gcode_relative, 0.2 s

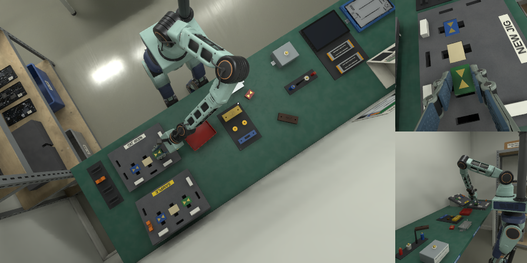R 405 -354 890, 0 -67 -74, -100 0 0, 35. Base. Camera 544 -196 2123, -10 6 -99, 54 84 0

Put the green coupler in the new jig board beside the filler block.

G91 G1 X0.2 Y-0.4 Z-2.1 A0.0 B0.0 C0.0 S24.1
